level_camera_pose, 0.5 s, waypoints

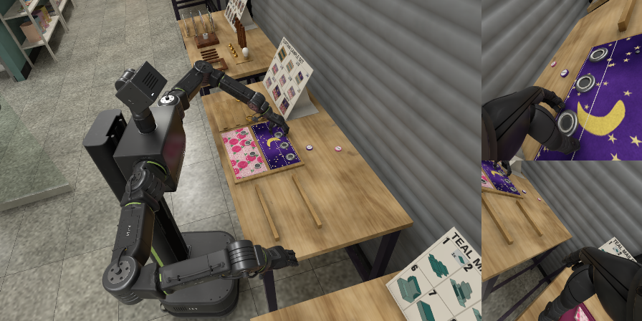R -12 867 440, 0 100 0, 85 0 53, 81, tips 13 -10 103, 18 89 104, 3 89 105, -11 90 102, -24 88 86. L 54 1047 1236, 1 100 -1, -96 2 27, 55, tips 13 -5 105, 20 -72 106, 6 -73 106, -8 -34 53, -18 -33 48. Base. Camera 1065, -9 70 71, 99 13 0
R497717360500600500585500553081t500500500i500500500m500500500r500500500l500500500 L514762559501600499404502527055t500500500i500500500m500500500r500500500l500500500 B500500500

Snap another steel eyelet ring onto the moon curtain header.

L514760559502600499404502527053t499499500i500502500m499501499r500500503l500500502
